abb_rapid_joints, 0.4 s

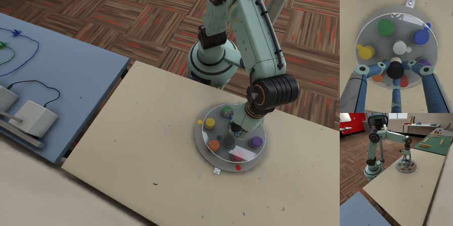R joints -45 11 86 -11 76 -35, 372 317 101, -1 -3 -100, 12 99 -3, 30, tips 0 -24 146, 18 11 146, -20 12 146. Torso joints 57. Base. Camera 671 265 703, -31 -28 -91, -57 82 -6
MoveAbsJ [-45.5,10.7,85.5,-11.0,75.8,-35.4], vmax, fine, tool0;
g_MoveTo 29.9;
Set_thumb [0.0,-24.2,145.6];
Set_index [18.0,10.9,146.0];
Set_middle [-20.2,12.0,145.9];
Set_torso [57.2];
Set_base [0.0,0.0,0.0];

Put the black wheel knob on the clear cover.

MoveAbsJ [-44.7,11.0,85.1,-9.3,76.5,18.3], vmax, fine, tool0;
g_MoveTo 15.3;
Set_thumb [0.0,-9.5,139.1];
Set_index [4.1,-1.3,138.4];
Set_middle [-3.7,-0.3,136.6];
Set_base [-0.1,-0.1,0.0];
